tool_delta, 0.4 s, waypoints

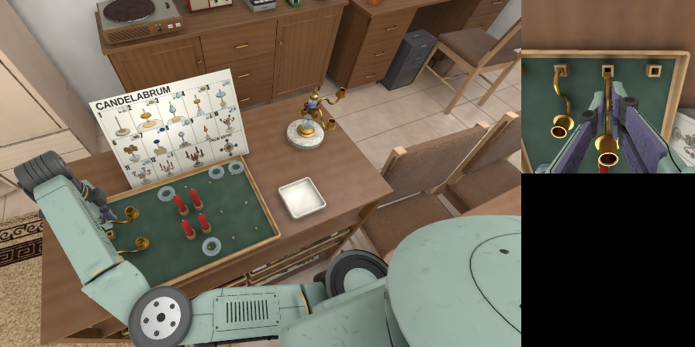R -414 671 278, 0 100 0, -40 0 91, 7. Base. Camera 763, 1 83 55, 100 -2 0

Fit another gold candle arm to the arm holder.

R499500475500500501498
